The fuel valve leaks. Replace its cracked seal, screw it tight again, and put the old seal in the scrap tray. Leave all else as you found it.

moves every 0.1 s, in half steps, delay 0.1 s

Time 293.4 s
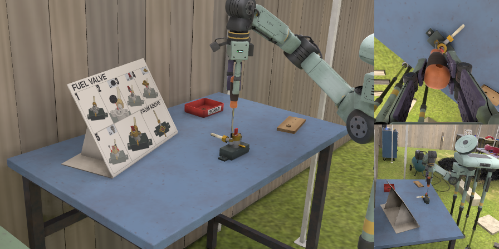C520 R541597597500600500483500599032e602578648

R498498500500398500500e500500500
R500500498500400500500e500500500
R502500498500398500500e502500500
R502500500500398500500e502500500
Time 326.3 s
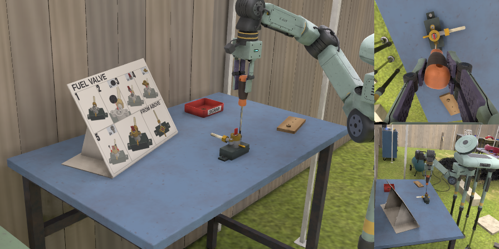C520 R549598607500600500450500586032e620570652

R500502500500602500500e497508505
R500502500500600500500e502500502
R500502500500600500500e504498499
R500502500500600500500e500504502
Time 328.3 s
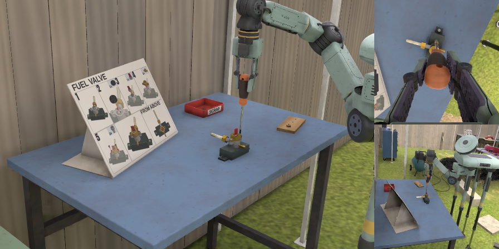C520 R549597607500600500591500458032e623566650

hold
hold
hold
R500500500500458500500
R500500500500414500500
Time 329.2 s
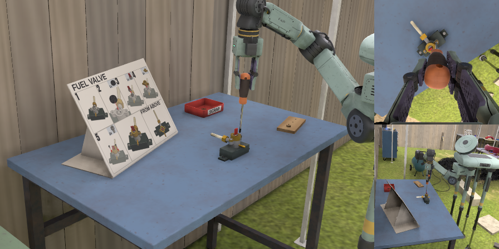C520 R549597607500600499596500527032e615576654

R500500500502400500500e496504501
R500500500500398500500e500498500
R498500500500398500500e500500500
R498500500500400500500e500500500
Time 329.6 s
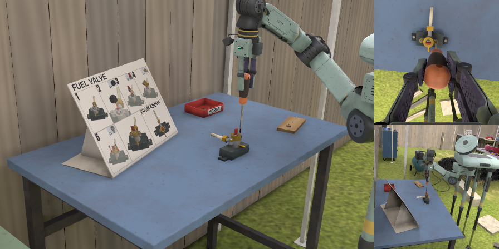C520 R549597607500600500549500587032e613578654

R498500498500400500500e500500500
R500500498500396500500e500500500
R500500500500396500500e500500500
R500500500500398500500e502500500
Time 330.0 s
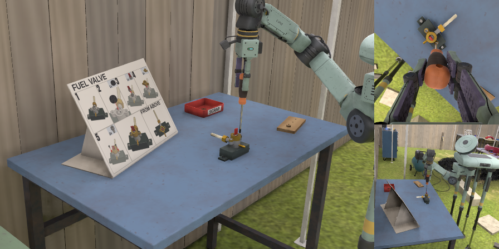C520 R549597607500600500474500597032e613578654

R500500500500398500500e500500500
R500498498500398500500e500500500
R502498498500398500500e500500500
R502500500500396500500e500500500
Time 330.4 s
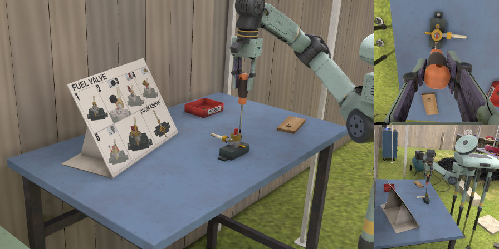C520 R549597607500600500414500551032e613578654

R500500500500400500500e502500502
R500500500500398500500e500500500
R502500500500398500500e500500500
R502500500500400500500e500500500
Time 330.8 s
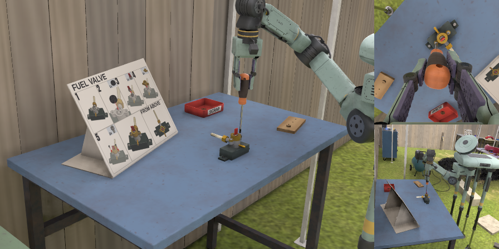C520 R549597606500600500403500475032e613578654

R500500500500398500500e502498500
R500500500500404500500e500500500
R500500500500430500500e500500500
R502502500500462500500
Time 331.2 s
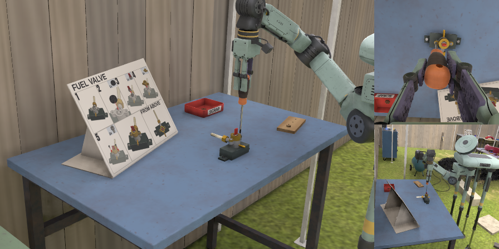C520 R549597606500600500446500416032e613578654

R502504500500484500500
R500506500
hold
R500504500500502500500
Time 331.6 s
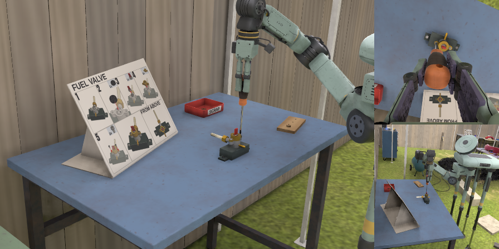C520 R549598606500600500462500407032e613580655

R500504500500512500500
R500506500500528500500
R500504500500558500500e523470493
R498504500500586498500
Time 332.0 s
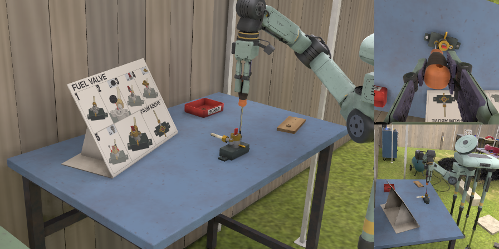C520 R549598606499600500453500412032e614578655

R498504500500598498500
R498504500500600500500e519476492
R500504500500602500500e511486496
R498504500500602500500e505492497
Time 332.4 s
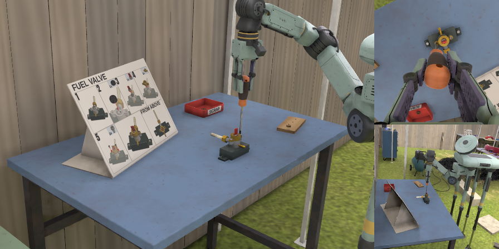C520 R549598606500600500408500462032e619571652

R500504500500602500500e498502500
R500502500500602500500e495508503
R500502502500604500500e502498500
R500504502500602500500e502498500
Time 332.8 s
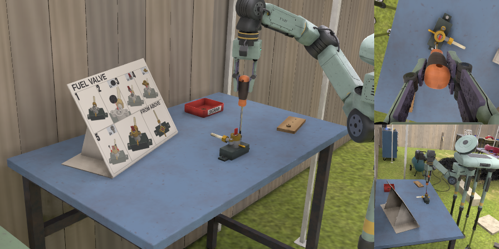C520 R549598606499600500407499536032e620570652

R500504502500600500500e498504502
R500502502500602498500e498502500
R500504500500600498500e500500500
R500504500500602500500e500500500
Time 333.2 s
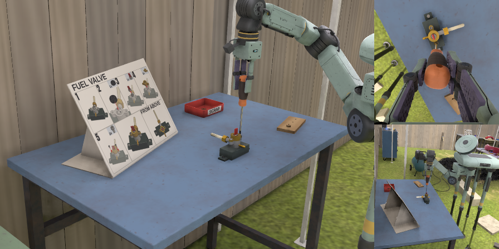C520 R549598607499600500458500591032e620570652

R500504500500602500500e502498500
R500504502500602498500e500500500
R500502500500600498500e497506503
R500502500500600500500e495510505
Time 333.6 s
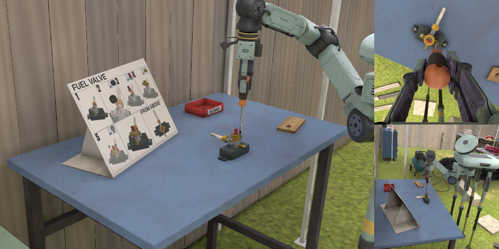C520 R549599607500600500533500594032e620570652

R502502500500602500500e504500501
R502502500500600500500e504498499
R500502500500598500500e498502500
R500502500498602498500e498502500
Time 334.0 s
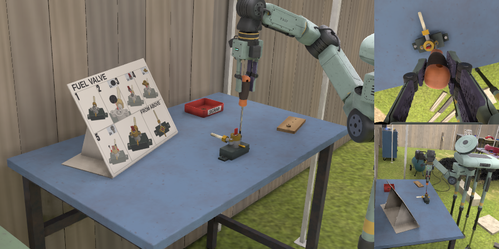C520 R549599607499600500589500546032e621570652

R500502500498600500500e500500500
R500502498500596500500
R500502500500572500500e516476488
R500502500500544500500
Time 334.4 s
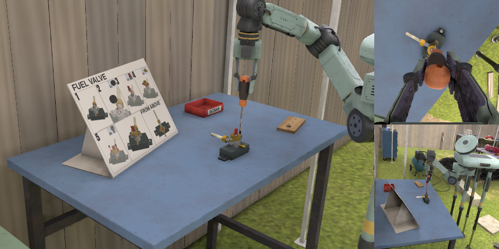C520 R549599607500600500596500472032e622568651

R500500500
R500498500500496500500
R500494500500490500500
R500492500500494500500
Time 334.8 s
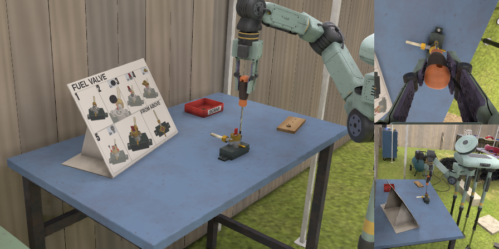C520 R549598607500600500590500455032e623566650

R500492500
R500494500
hold
hold
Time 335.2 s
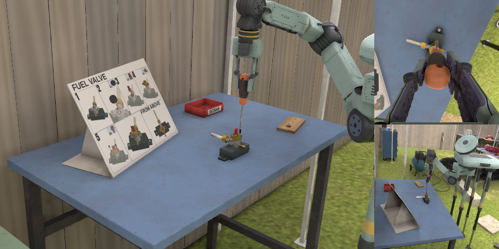C520 R549597607500600500591500458032e623566650

hold
R500500500500456500500
R500500500500412500500
R498500500500400500500e461550519
R498500500500400500500
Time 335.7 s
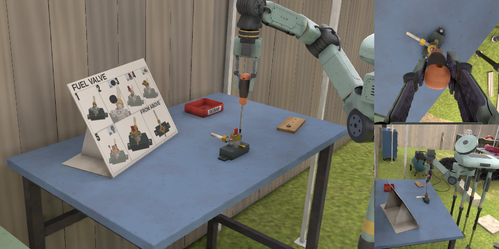C520 R549597607500600500599500490032e620570652

R500500500500398500500
R500500500502398500500e484518503
R500500500502396500500e498500498
R500498500500400500500e502498500
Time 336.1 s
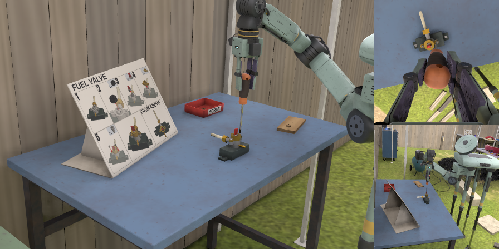C520 R549597607500600500578500562032e613578654

R498500500500400500500e500500500
R498500500500398500500e500500500
R500500500500396500500e500500500
R500500500500398500500e500500500
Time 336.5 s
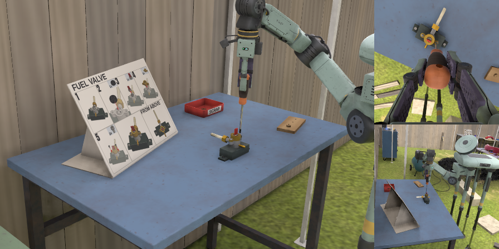C520 R549597607500600500512500599032e613578654

R500500498500398500500e500500500
R498500498500398500500e500500500
R500500500500398500500e500500500
R500500500500398500500e500500500
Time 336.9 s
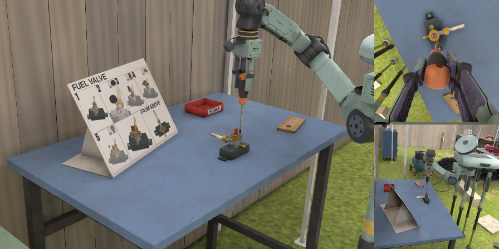C520 R549597607500600500439500580032e613578654

R500500498500398500500e500500500
R500500498500400500500e500500500
R502500500500398500500e500500500
R502498500500398500500e500500502
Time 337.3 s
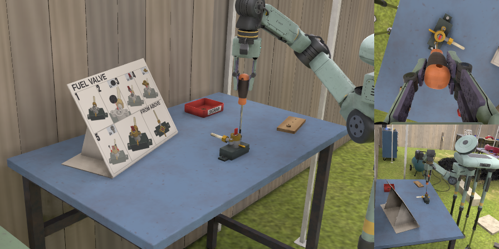C520 R549597606500600500401500514032e613578654

R500498500500396500500e500498500
R500500500500396500500e502498500
R502500500500396500500e502500500
R502500500500404500500e500500500
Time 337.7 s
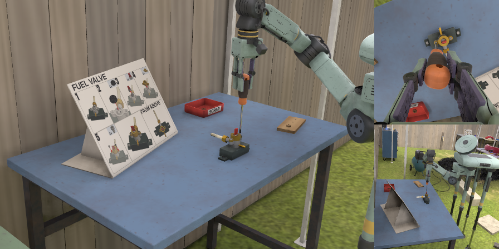C520 R549597606500600500420500441032e613578654

R500500500500430500500e500500500
R500502500500462500500
R500504500500486500500
R500506500500496500500
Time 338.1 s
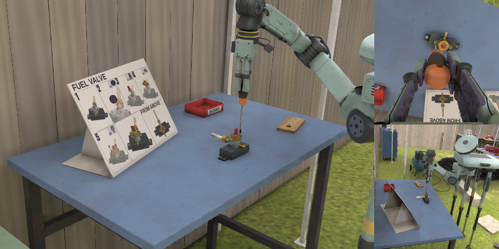C520 R549597606500600500460500408032e613579654

R500506500
R500504500500502500500
R500504500500512500500
R500502500500526500500
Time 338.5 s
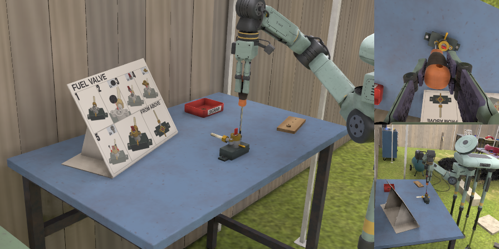C520 R549599606500600500462500408032e613580655

R500502500500558500500
R500502500500586500500e534456489
R500502500500598500500
R498502500500600498500e519476492
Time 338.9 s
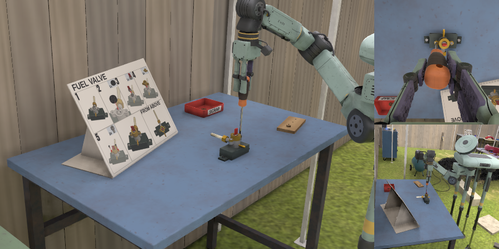C520 R549599606499600500428500431032e617574654

R498504500500602498500e509488494
R500504500500602500500e505494497
R500504500500600500500e499506504
R500502502500600500500e493510506
